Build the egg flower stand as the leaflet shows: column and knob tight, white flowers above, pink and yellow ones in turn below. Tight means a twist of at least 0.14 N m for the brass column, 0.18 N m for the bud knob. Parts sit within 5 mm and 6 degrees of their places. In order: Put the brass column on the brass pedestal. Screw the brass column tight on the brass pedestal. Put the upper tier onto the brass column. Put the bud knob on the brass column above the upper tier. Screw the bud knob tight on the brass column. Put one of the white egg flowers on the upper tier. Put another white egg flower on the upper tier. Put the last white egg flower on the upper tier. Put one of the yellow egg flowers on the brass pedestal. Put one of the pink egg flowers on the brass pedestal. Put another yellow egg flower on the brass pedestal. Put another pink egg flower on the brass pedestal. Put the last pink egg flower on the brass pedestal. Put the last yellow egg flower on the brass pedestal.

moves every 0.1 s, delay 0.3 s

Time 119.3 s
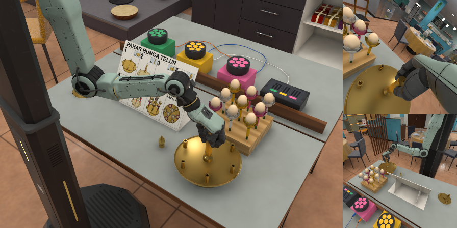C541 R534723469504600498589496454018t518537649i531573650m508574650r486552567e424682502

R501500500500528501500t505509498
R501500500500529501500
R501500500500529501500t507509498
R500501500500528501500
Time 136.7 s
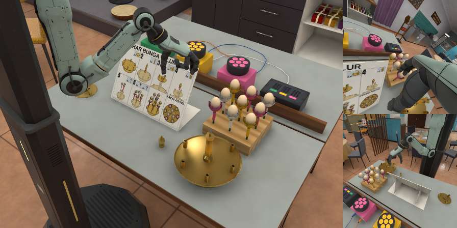C541 R504689537505600499599495513094t519500649i531613650m508613650r487549580e409683506

R469499541501483501500
R466501540501484501500
R463501537501484501500
R461500535501483501500
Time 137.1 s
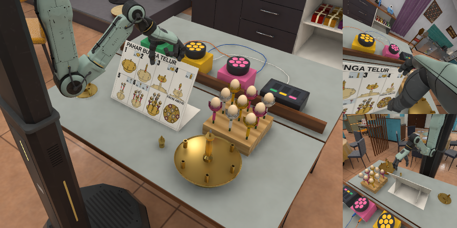C541 R491688556505600500593496537094t519500649i531613650m508613650r487549580e406683503

R459500534501484501500
R456501533501485502500
R454501531501488502500
R454501529501490501500
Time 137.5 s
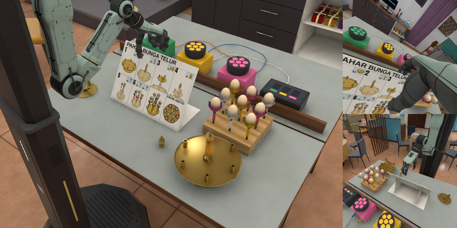C541 R475688572505600501581496559094t519500649i531613650m508613650r487549580e405683500

R454502525501491501500
R454503523501492501500
R453505522501492502500
R452506522501491502500
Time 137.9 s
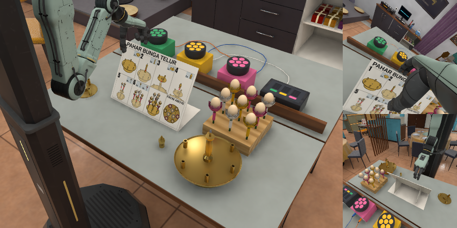C541 R455688585504600502569496572094t519500649i531613650m508613650r487549580e407683497

R451509521500491501500
R450512519500491501500
R451512519501491502500
R451512520501491502500
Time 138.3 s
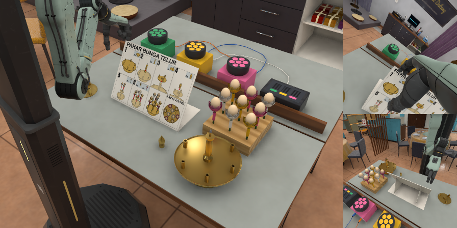C541 R435690594504600503559495581094t519500649i531613650m508613650r487549580e410683496

R452514520500490501500
R452518518500489501500
R458526512500490502500
R465535507501492502500
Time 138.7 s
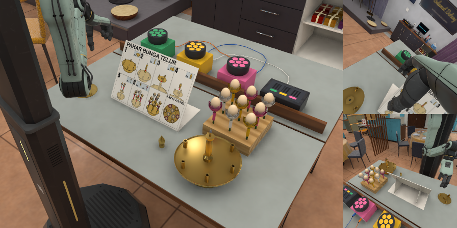C541 R413696602503600503547495588094t519500649i531613650m508613650r487549580e412683499

R472542502501494501500
R478547500500496501500
R482550500500497501500
R486552501501497501500
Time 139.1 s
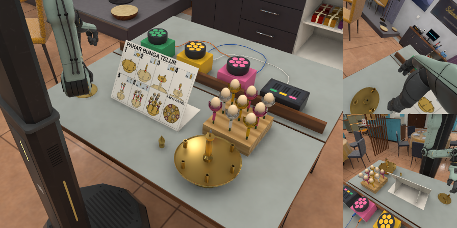C541 R396708607503600503534496594094t519500649i531613650m508613650r487549580e413683501

R491552501501497501500
R497551500
R499543499
R500532499501500501500
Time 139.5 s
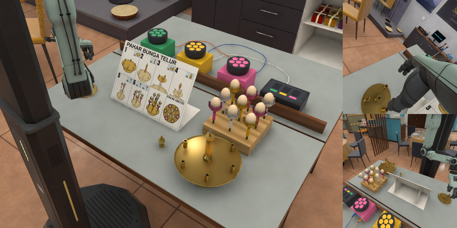C541 R389730607502600503529496596094t519500649i531613650m508613650r487549580e415683498

R500517500
R500506500
hold
hold
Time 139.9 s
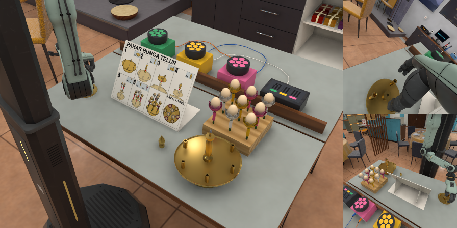C541 R388746607502600503528496596094t519500649i531613650m508613650r487549580e415683498

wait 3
R500503499t500503500i500498500m500497500
R500507499t500502500i499500500m500499500
R499512498t500509501i499497500m500495500r500500498
R498515498t500501500i500499500m500499500r500499500
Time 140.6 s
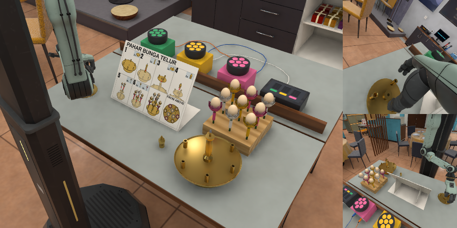C541 R388747607501600504528496596094t519500649i531613650m508613650r487549580e415683497

R499516499t500503500i500499500m500498500r500499500
R500516501t500509500i500496500m500495500r500500498
R500516501t500498500i500499500m500501500r500501501
R499516500
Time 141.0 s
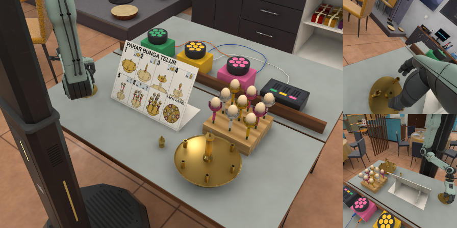C541 R388752606501600504528496596085t519505649i530611650m508609650r487548579e415683498

R499513500m500503500r500500502
R500508500
R500504500
hold
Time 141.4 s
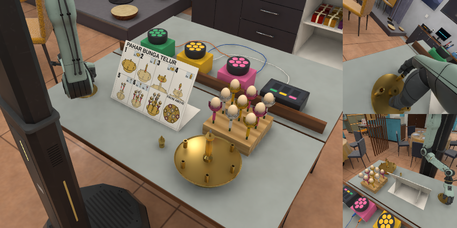C541 R387759606501600504528496596084t519505649i531609650m508609650r487549579e414683499

hold
hold
hold
Rt500501500i500498500m500497500
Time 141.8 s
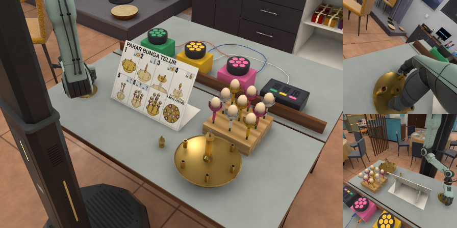C541 R387761606501600504528496596088t519503649i531610650m508610650r487548580e414683500

R501499499t500503500i500496500m500495500
Rm500495500
Ri500496500m500495500
Rt500503500i500496500m500495500
Ri500496500m500495500
Ri500496500m500495500
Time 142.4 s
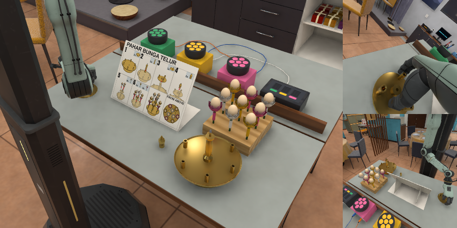C541 R388761606501600504528496596081t519505649i531606650m508605650r487548580e414683499

Rt500503500i500496500m500495500
Ri500496500m500499500
Rt500503500i500496500
Rt500503500i500496500m500501500
Rt500503500i500500499
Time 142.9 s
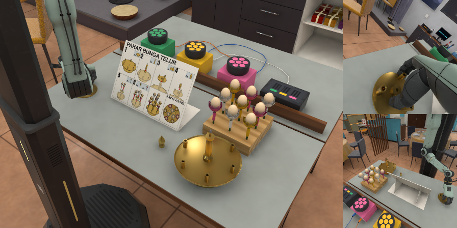C541 R388761606501600504528496596072t519508649i531600650m508599650r487548580e414683500

Rt500503500i500501500
Rt500504500i500501500
hold
R500500500t500504500
Ri500498500m500497500r500500499
Rt501511499i499494500m500493499r500500497
Rt501519498i499490499m500490498r500500496
Rt501520497i499490499m500490498
Rt501521497i499489499m500489498r500500496
R500497501t501521497i499490499m500488498
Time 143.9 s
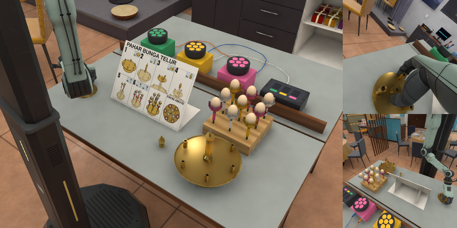C541 R388761606501600504528496596064t519514649i531598650m508598650r487548579e414683499

R500493501r500500497
R500488500r500501497
R500485500
R500483500i498491499r500501497
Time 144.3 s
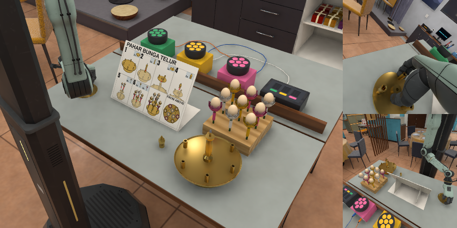C541 R388761606501600504528496596060t520517649i532594650m507597650r487548574e414683499

R501483500
R501487500r500501497
R500490500
hold
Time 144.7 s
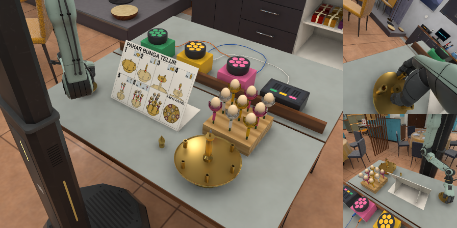C541 R388755606501600504528495596058t520517649i532594650m507595650r487550571e415683498

Rr500501499
hold
hold
R500488500
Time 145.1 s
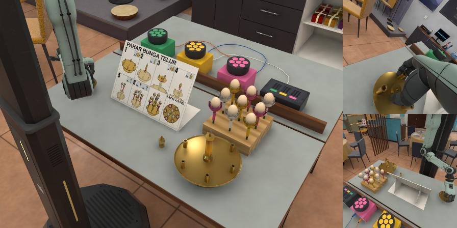C541 R388751606501600504528496596058t520518649i533594650m507595650r487550568e415683497

R501477501
R502466502499501500500
R504459502
R505455503500501500500
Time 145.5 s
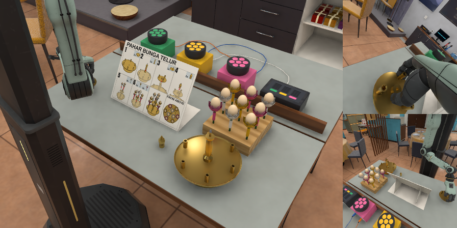C541 R388748606501600504528496596058t520517649i533594650m507595650r487551567e415683497

R506455503500502500500
R507455502499502500500
R508455501499503500500
R511456501500504500500
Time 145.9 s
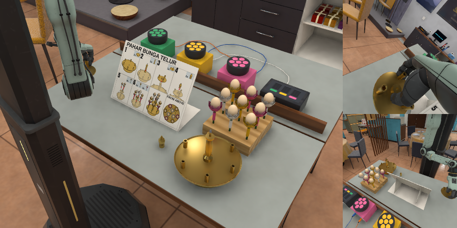C541 R390731607501600504529496596058t519518649i533594650m507595650r487551567e415683497

R516458501500505500500
R521460499499505499500
R524463496499506499500
R529468493499507500500
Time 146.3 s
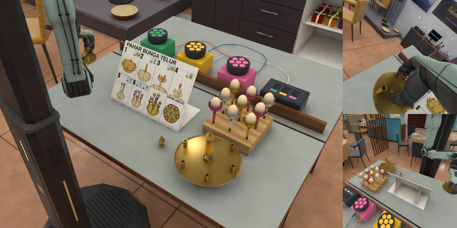C541 R394712608501600504534495594058t520518649i533594650m507595650r487551567e414683500

R535475489499508500500
R539480486499509499500
R540484484500509499500
R540488484500509500500
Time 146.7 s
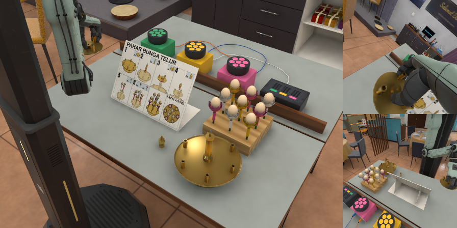C541 R405697606501600504543496590057t520518649i533594650m507595650r487551567e412683503

R541490484499508499500
R542490483499507499500
R541491482500508499500
R542493481500508499500
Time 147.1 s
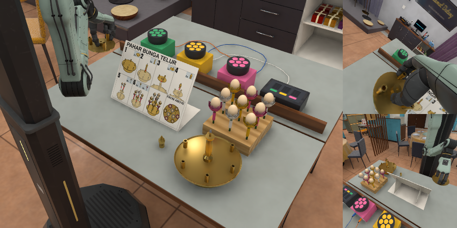C541 R423691599501600504554496584057t520518649i533594650m507595650r487551567e412683500

R541494481499507499500
R541495481499507499500
R541495482500507499500
R541496480500507499500
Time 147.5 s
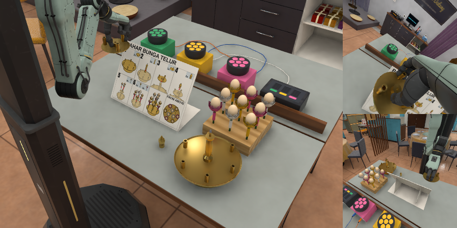C541 R441687591502600503563496578057t519518649i533594650m507595650r487551567e409683497

R541497478499508499500
R541499477499508499500
R540500477499508499500
R538499476500509499500
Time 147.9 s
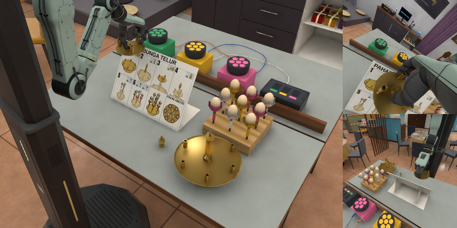C541 R458686582502600503571496571057t519518649i533594650m507595650r487551567e407683498

R535498475500510499500
R533498472499510499500
R530499473499509499500
R519499483499506500500
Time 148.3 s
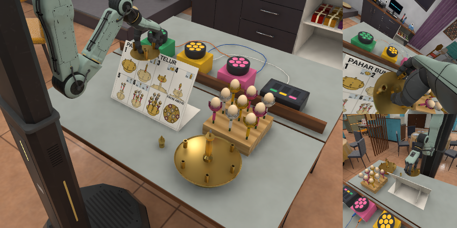C541 R475686572503600503579496561057t519518649i533594650m507595650r487551567e406683501

hold
hold
hold
hold
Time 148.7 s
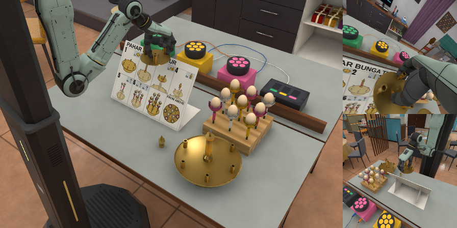C541 R485686562503600502585497553057t519518649i533594650m507595650r487551567e408683504

hold
R513499486500504500500
R526500472500508500500
R530500465500510500500
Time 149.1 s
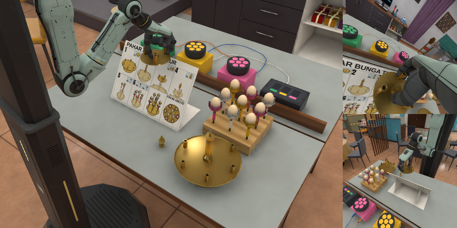C541 R485686563503600501585496552057t519518649i533594650m507595650r487551567e408683504

R529500463500510500500
R527500462500510499500
R525500462499510499500
R525500463499509500500
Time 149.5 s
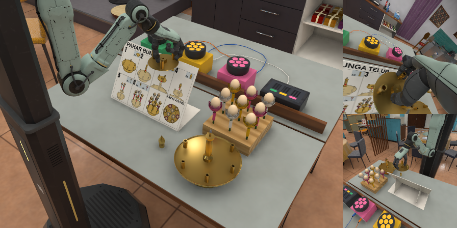C541 R495686551503600502590496542057t520518649i533594650m507595650r487551567e409683505

R525500464499509500500
R523499464499510500500
R522499463499510499500
R523501464499510499500
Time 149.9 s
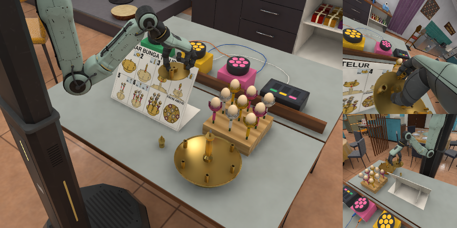C541 R507687535503600502596496529057t520519649i533594650m506595650r487551567e412683507

R525502464499509500500
R523501463499508500500
R521501460499507500500
R519503458499507500500
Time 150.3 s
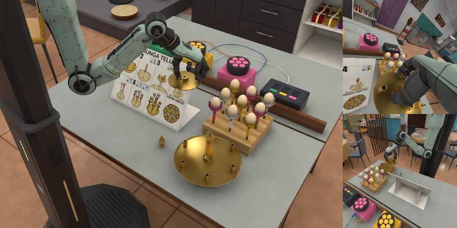C541 R517687519504600501599496515057t520519649i533594650m506595650r487551567e418683507

R518503457499507499500
R516504458500507499500
R515506459500506500500
R515507458499506500500
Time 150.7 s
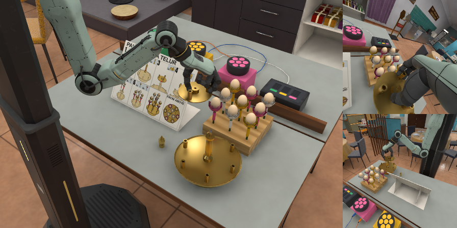C541 R526689501503600500600497504056t520519649i533594650m506595650r487551567e426682505

R514508458499507500500
R514512460499506499500
R513516464499505499500
R510516473499503500500
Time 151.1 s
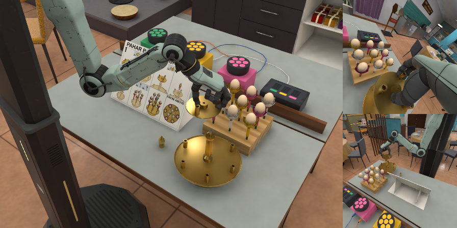C541 R533692483503600501600497495056t520519649i533594650m506595650r487551567e432681501

R506514484
R502508493
R500501499
hold
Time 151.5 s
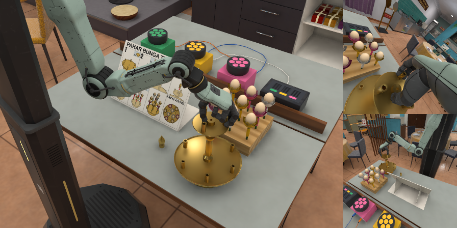C541 R538699469503600500599497489056t520519649i533594650m506595650r487551567e436680497

hold
hold
hold
hold
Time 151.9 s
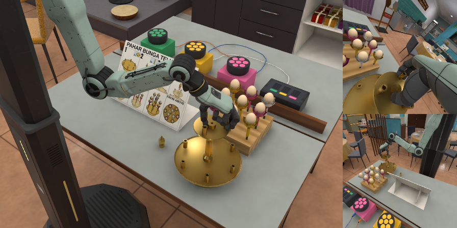C541 R538700468504600500599496489056t520519649i533594650m506595650r487551567e436680496

R499502501501501500500
R499505502
R499506501
R500506500
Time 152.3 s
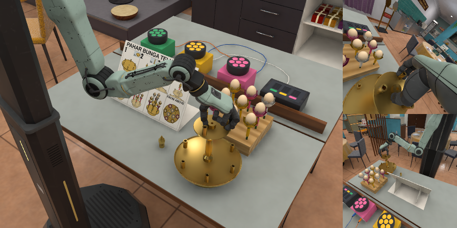C541 R538701468504600500599496489056t520519649i533594650m506595650r487551567e435680497

R500505500
R500504500
R500502500
R500502500
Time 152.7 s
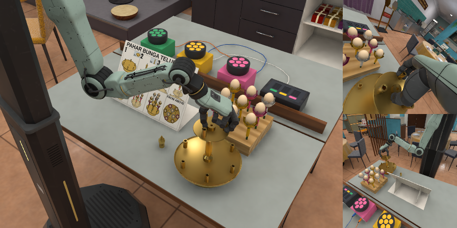C541 R538704468504600500599496488056t520519649i533594650m506595650r487551567e434680497

R501502500
R501503501
R501502501
R501502501
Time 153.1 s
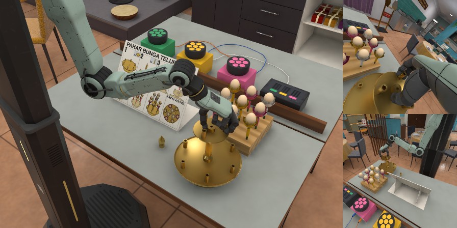C541 R538706468504600500599496488056t520519649i533594650m506595650r487551567e434680497

hold
hold
hold
hold
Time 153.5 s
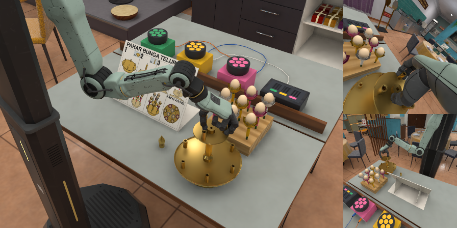C541 R538707468504600500599496488056t519519649i533594650m506594650r487551567e434680497

hold
R500501500
R500502500501501500500
R500504500
R500505500
R500506500
R500505500
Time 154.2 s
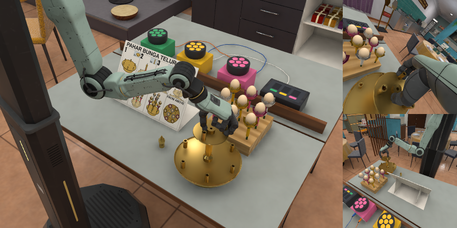C541 R538708468504600501599496487056t519519649i533594650m506594650r487551567e433680498

R500504501
R500503501
R500502500
R500502500
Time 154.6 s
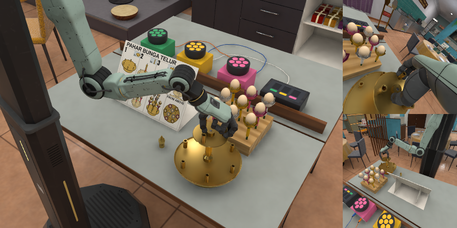C541 R538711468504600501599497487056t519519649i533594650m506594650r487551567e432681498

R500502500
R501502501
R500502501
R500502500
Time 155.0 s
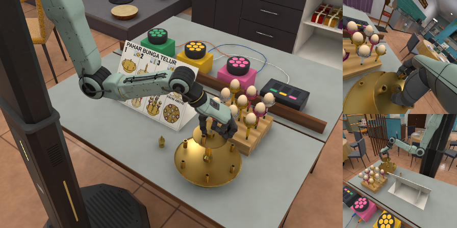C541 R538712468504600501599496487056t519519649i533594650m506594650r487551567e432681498

hold
hold
hold
hold
hold
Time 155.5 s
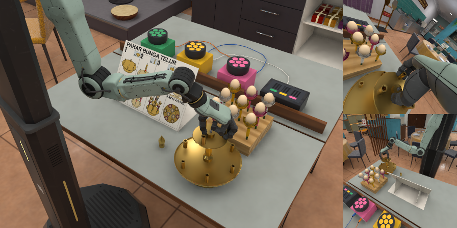C541 R538712468504600501599496487056t519519649i533594650m506594649r487551567e432681498

R500503500t502516498i497493499m501493499r500500501
Rt501504500i498501500m502501500r500498505
Rt501492500i499510500m502509500r500500508
Rt500487500i499512500m502512500r500498510
Rt500486500i498512500m502512500r500498508
Rt500489500i498507500m501510501r500498505
Ri499502500m500504500
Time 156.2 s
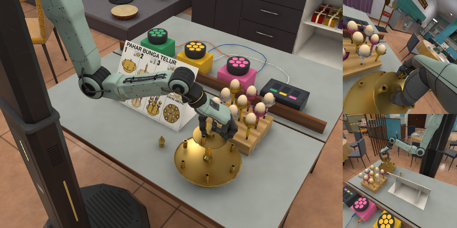C541 R538713468504600501599496487064t520516649i533599650m507599649r487550573e432681498

Ri500499500m500499500
hold
Ri500499500
Rt500500499
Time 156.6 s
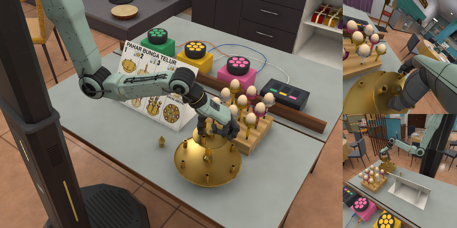C541 R538713468504600501599497487086t519503649i531608650m508609650r487548580e432681498

Rt500501499
R500498500t500502500
R500493500
R500486500t500502501
R500481499
R500478499t500501500
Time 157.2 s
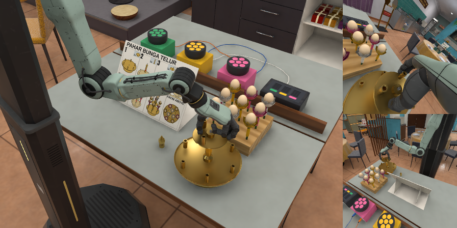C541 R538712468504600501599497487084t520503648i531607650m508607650r487548580e432681498

R500477498
R500479499
R499485500
R499492501
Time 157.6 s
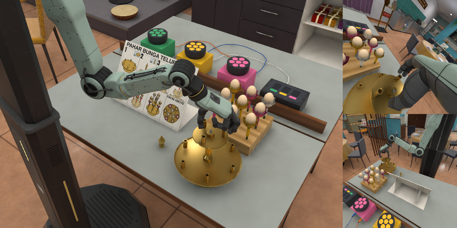C541 R538704468504600501599496487083t520505649i531607650m508607650r487548580e434680497

hold
hold
hold
R494499505500497500500t500504500i500497500m500496500
